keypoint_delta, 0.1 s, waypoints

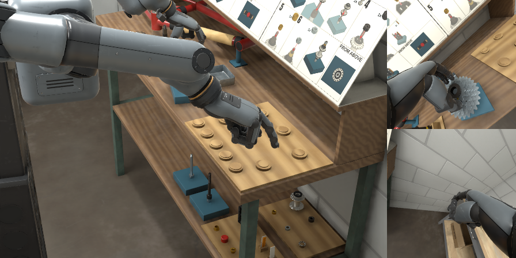R 98 731 1027, 9 100 -1, 99 -9 -12, 0, tips 35 77 95, 30 110 121, 6 40 65, -13 38 60. L -18 929 1838, 0 100 -1, -95 0 -31, 56, tips 17 -11 124, 27 -83 125, 6 -83 124, -13 -40 67. Base. Camera 1094, 0 56 83, 100 0 0

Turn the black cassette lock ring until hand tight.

R500500500t500500500i500499500m500500500r500500500 L501499498515501469483501537t500500500i500500500m500500500r500500500 B500500500
